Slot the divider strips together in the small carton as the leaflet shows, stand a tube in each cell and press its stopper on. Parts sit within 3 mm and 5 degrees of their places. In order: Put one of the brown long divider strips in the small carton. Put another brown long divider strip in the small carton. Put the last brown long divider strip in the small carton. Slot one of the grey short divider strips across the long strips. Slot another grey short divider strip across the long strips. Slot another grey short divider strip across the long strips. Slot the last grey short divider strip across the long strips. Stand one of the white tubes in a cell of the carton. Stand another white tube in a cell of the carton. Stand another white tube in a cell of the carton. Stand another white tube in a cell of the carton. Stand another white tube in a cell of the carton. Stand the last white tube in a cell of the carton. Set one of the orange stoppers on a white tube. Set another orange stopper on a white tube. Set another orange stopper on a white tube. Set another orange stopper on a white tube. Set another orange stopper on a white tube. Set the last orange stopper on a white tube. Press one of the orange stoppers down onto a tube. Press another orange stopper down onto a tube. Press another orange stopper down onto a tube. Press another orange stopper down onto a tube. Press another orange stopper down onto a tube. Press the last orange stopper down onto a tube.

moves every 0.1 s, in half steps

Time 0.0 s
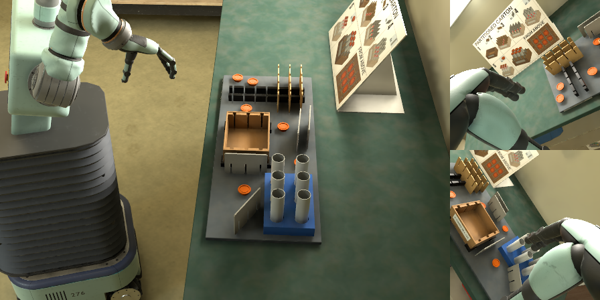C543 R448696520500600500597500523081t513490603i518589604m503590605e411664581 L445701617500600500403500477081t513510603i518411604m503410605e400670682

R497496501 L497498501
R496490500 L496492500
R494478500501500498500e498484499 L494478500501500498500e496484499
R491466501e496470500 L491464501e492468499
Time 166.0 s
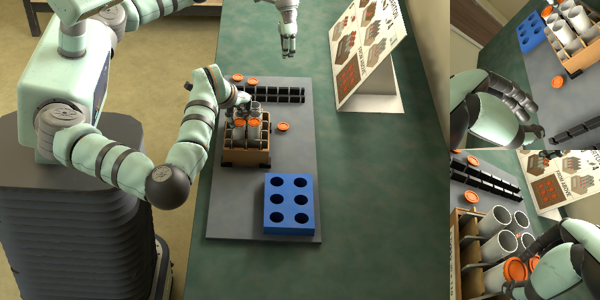C543 R497752548502600501576498565016t512519605i513558605m505537555e459721461 L529743610500600500479500598014t512474605i520447606m505449605e467722666

Lt500531499i496469499m500516465
Lt501528497i494474496m500508466
Lm501501481
Lt500509498i496495498m501500493
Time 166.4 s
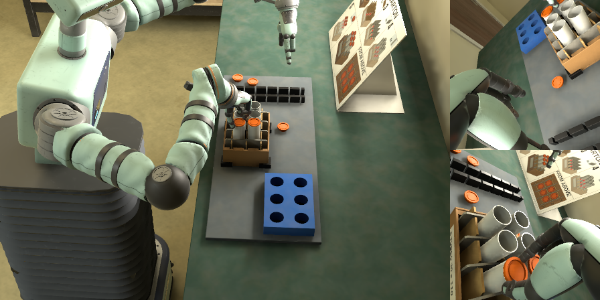C543 R497752548502600501576498565016t512519605i513558605m505537555e459721461 L529743610500600500479500598055t513507604i515415605m505464567e467722666

Lm500499496
hold
Lm500499498
hold
hold
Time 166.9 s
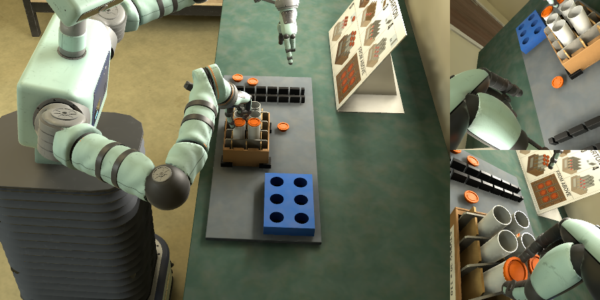C543 R497752548502600501576498565016t512519605i513558605m505537555e459721461 L529743610500600500479500598061t512511603i513411604m505463563e467722666

R498496499t500504499i500496499 L496504488t500495501i500505501
R498494499t500499500i500499500 L496514473500498500500t500489501i500511501
Ri500501500 L495528453498494499500t500488501i500511501
R498494499t500499500i500502500 L494542433498494499500t500487500i500512500
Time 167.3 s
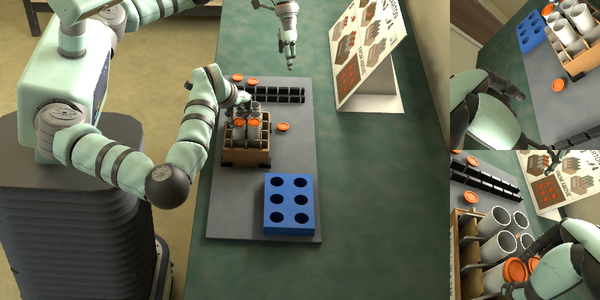C543 R497752548502600501576498565018t512517605i512559605m505537555e459721461 L529747604500600500477500597046t513501604i513422605m505463563e468725665

R498482499t500498500i500502500 L493548424498492499500t500488500i500512500
R496468494t500497500i500503500e500492500 L493550420498492499500t500497500i500503500
R494458466t500497500i500503500 L493554420498492499500t500492500i500507500m500500498
R494454433499500502500m500500504 L494556422497492497500t500496500i500503500m500500499
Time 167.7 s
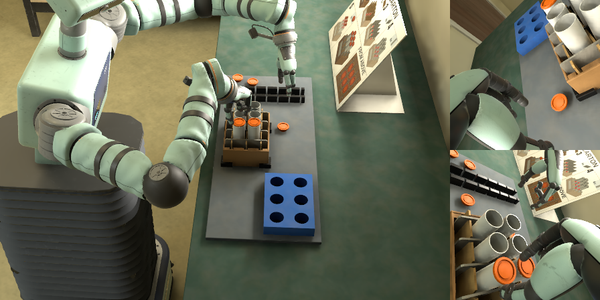C543 R496747545502600501576498565022t512515605i512563605m505537555e457718459 L528759587499600499472501596033t513492605i513430605m505463562e471731658

R493460414t501500500m500500505 L494558429497492497500t500497500
R490472404m500500505 L493558441498494499500t500499500i500503500m500500501e510530469
R492480400497500501500m500500504 L494548466498496499500i500499500
R493484398 L496532488i500499500
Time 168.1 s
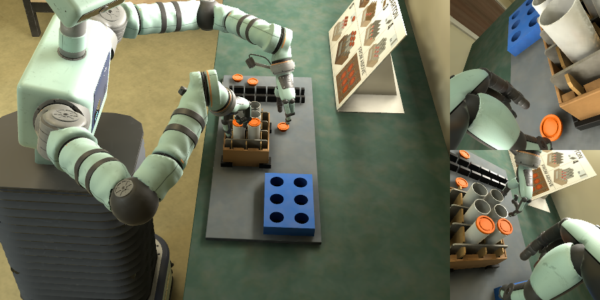C543 R495740524501600501576498565023t513514605i512564605m505537561e443715446 L527772575500600498467502594027t512488605i513435605m505463562e473738652

R493492403497500503500 L498514499i500499500
R494502412
R494512438 L497498501
R495518468 L497498501
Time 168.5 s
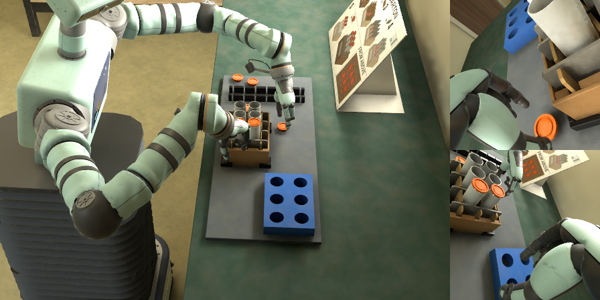C543 R494741506500600500576500566023t513515605i512564605m505537562e429714437 L527774574501600497467503594027t513488605i513434605m505463562e473739652

R498512489
hold
hold
hold
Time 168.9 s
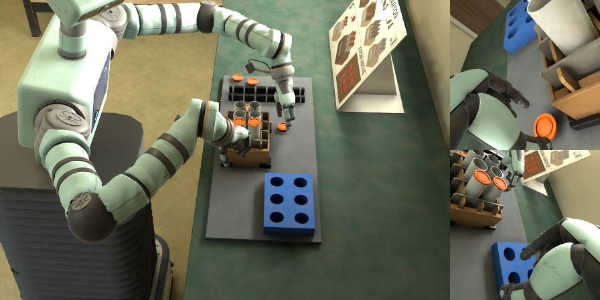C543 R494743504500600500576500565023t513515605i512564605m505537562e427714437 L527774574501600497467503594027t513488605i513434605m505463562e473739652

hold
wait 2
R499496504
hold
hold
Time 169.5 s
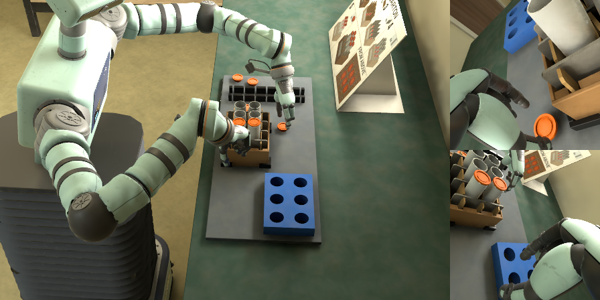C543 R494742504500600500576500565023t513515605i512564605m505537562e428714437 L527774574501600497467503594027t513488605i513434605m505463562e473739652

hold
L497506503
L499516504
L499520504
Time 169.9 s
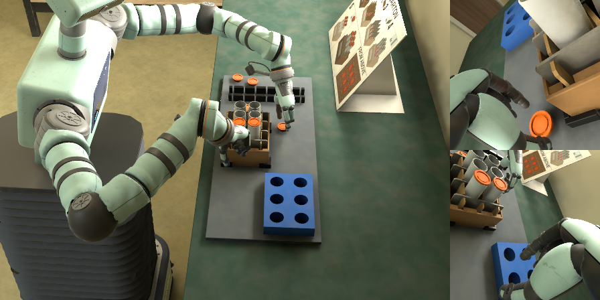C543 R494742504500600500576500565023t513515605i512564605m505537562e428714437 L527777575501600497467503594027t513488605i513434605m505463562e473740652

L497518501
L497510501
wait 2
Lt500497500i500503500
Lt500495500i500505500
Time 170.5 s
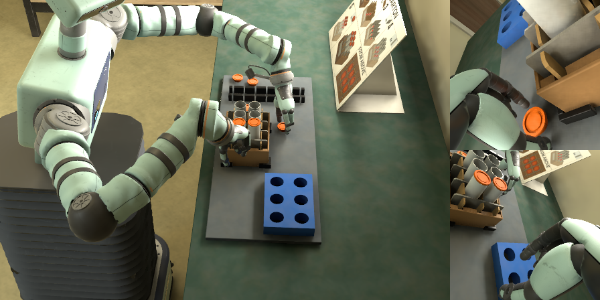C543 R494742504500600500576500565023t513515605i512564605m505537562e428714437 L527779575501600497467503594027t513488605i513434605m505463562e472742652

R497498501 Lt500495500i500505500
Lt500495500i500505500
Lt500496500i500505500
Lt500496500i500505500
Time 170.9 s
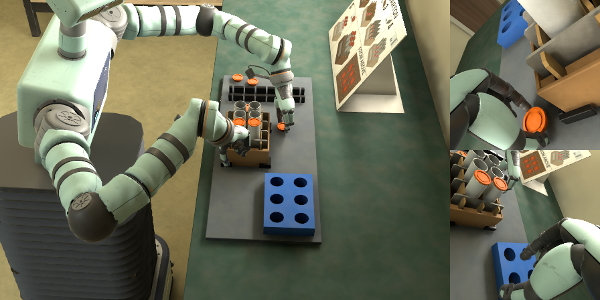C543 R494743504500600500576500565023t513515605i512564605m505537562e427714437 L527779575501600497467503594019t513483605i513440606m505463562e472742652

Lt500498499i500503499
Lt501494499i501506499m500500498
L497496501m500500497
L497482501500498500500t501493499i501507499
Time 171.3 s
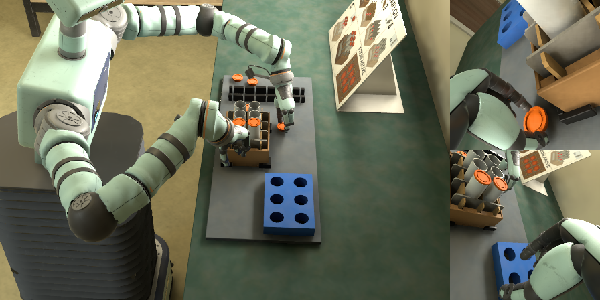C543 R494743504500600500576500565023t513515605i512564605m505537562e427714437 L527779575501600497467503594017t513482604i513441606m505463560e472742652

L497464501500496500500t500492499m500500497
L494438500500490500500
L488414497500486500500m500500497
L475404492500482500500t500494499
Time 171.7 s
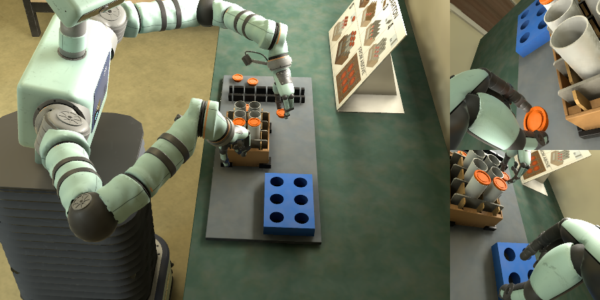C543 R494743504500600500576500565023t513515605i512564605m505537562e427714437 L526764574501600498459503591017t513481605i513441606m505463557e473735654

L462406487500476500500t501493498i501508498m500500497
L447416481500474500500
L434430476500474500500t501493499m500499498
L432452476500474500500i500507499
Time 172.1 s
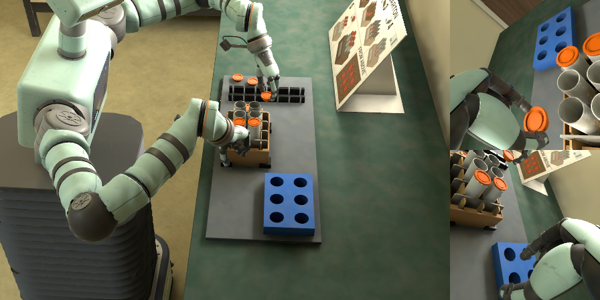C543 R494743504500600500576500565023t513515605i512564605m505537562e427714437 L516748570502600498444503583017t513482604i513442605m505463555e473721656

L440474477499474502500
L463502485499484502500
L484520496499494502500
L496516500t500494499i501506499
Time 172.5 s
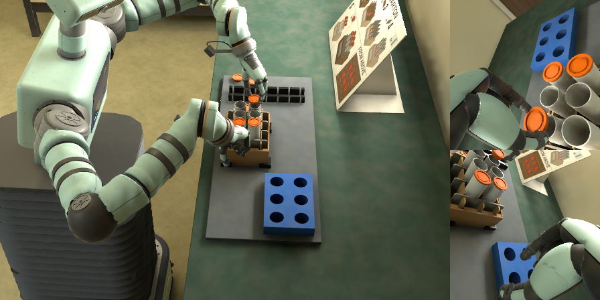C543 R494743504500600500576500565023t513515605i512564605m505537562e428714437 L507748567502600498433503575017t513482605i512441606m505462554e472717656

Lt500495499i501504499m500501501
Lm500501502
hold
L497498501t500496499m500500502
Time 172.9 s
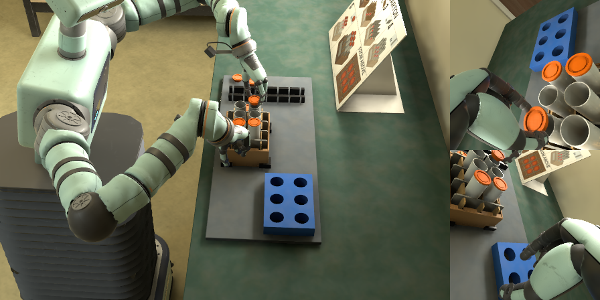C543 R494743504500600500576500565023t513515605i512564605m505537562e427714437 L507749567502600498433502575017t513482604i513441605m505463556e472718656

L499502504499500497500
L499504504
L499506502
L497510501
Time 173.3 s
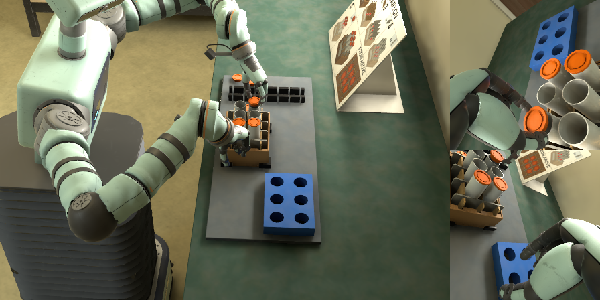C543 R494743504500600500576500565023t513515605i512564605m505537562e427714437 L507751567503600498434503575018t513482604i513441605m505463557e472719656

L497510501
L497506501
L497502501
hold
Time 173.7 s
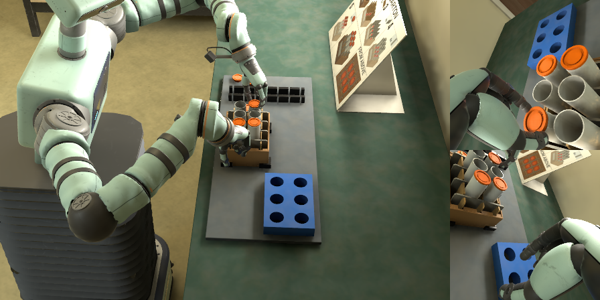C543 R494743504500600500576500565023t513515605i512564605m505537562e427714437 L507752567503600498434503575018t513482604i513441605m505463557e472720656

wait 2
Lt500498500i500502500
Lt499500500i500501500
L497494501t500501500i500499500
L497492501t500502500i500498500
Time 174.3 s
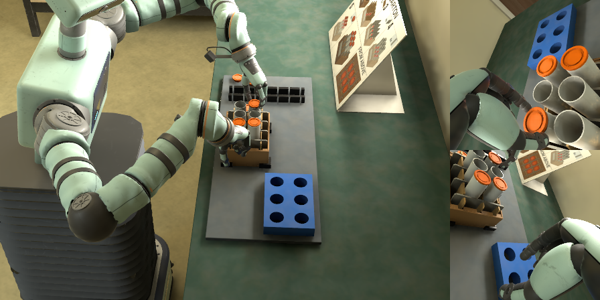C543 R494743504500600500576500565023t513515605i512564605m505537562e427714437 L507752567503600498434503575019t512483604i513440606m505463557e472720656

L499482502t500502500i500497500
L497472507t500502500
L491478535t500501500i500498500m500500502
L486494568m500500504
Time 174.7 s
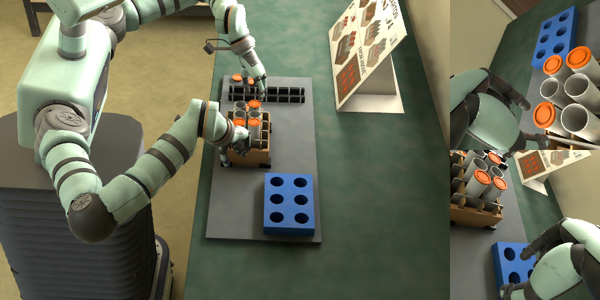C543 R494743504500600500576500565023t513515605i512564605m505537562e427714437 L507748570503600498433504575022t512485604i513437606m505463557e471718659

L484514584m500500504
L483534588m500500503
L486552580
L488566568m500500501
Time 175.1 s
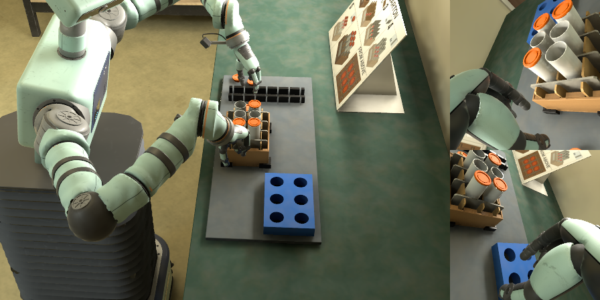C543 R494742505500600500576500565023t513515605i512564605m505537562e427714437 L503758590503600497434504575023t512485604i513436606m505463562e459721675

L490574548501500503500
L493576529
L497560514
L499538504
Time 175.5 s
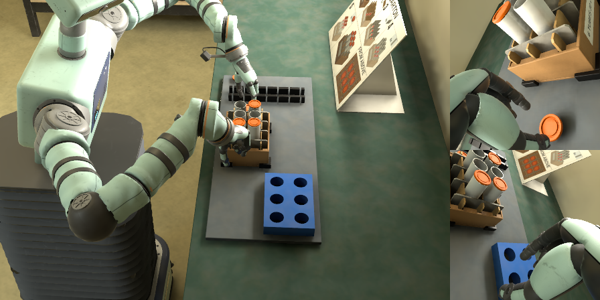C543 R494743504500600500576500565023t513515605i512564605m505537562e428714437 L503773595502600498434503575023t512485604i513436606m505463562e454728680

L497516501
hold
L498498499
hold
L498498499t500502500i500498500
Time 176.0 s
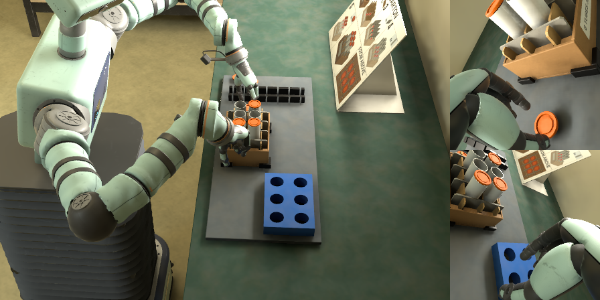C543 R494743504500600500576500565023t513515605i512564605m505537562e428714437 L503774595502600498433503575023t512485604i513436606m505463562e454730680

L496506499t500503500i500497500
L496516499500502500500
L496520499
L498518499
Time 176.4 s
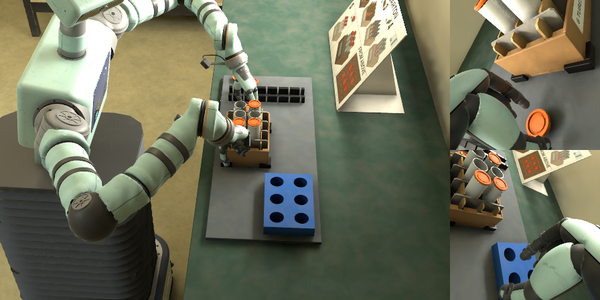C543 R494743504500600500576500565023t513515605i512564605m505537562e428714437 L502778595502600498434503575027t512488604i513434606m505463562e454732680

L497510501
hold
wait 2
Lt501494500i500505500
hold
